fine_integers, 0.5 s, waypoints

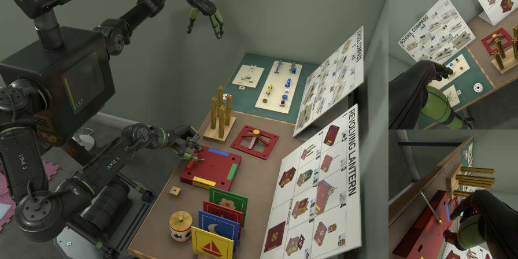R 472 1 841, 75 11 -65, -14 99 1, 11, tips 15 28 124, 15 65 125, 6 43 75, -10 40 66, -22 39 59. L 350 384 1057, 0 0 -100, -100 0 0, 96, tips 15 12 123, 21 -106 124, 4 -106 125, -13 -107 122, -28 -104 102. Base. Camera 747 -643 1540, -30 70 -65, 92 38 -2
47236,72,84102,-1488,22742,886,1084,1483,2845,12405,1543,6532,12508,618,4326,7476,-973,4021,6584,-2162,3866,5918,35015,38360,105737,22188,-22208,12,9600,1503,1197,12309,2111,-10564,12424,402,-10618,12530,-1255,-10692,12154,-2815,-10436,10223,0,0,0

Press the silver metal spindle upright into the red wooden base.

46892,176,82884,-1524,20984,1339,1072,1500,2911,12406,1517,6541,12510,611,4313,7472,-976,4022,6599,-2145,3867,5922,35021,38360,105734,22194,-22213,10,9600,1501,1196,12309,2111,-10564,12424,402,-10618,12530,-1256,-10691,12154,-2815,-10436,10223,9,14,3
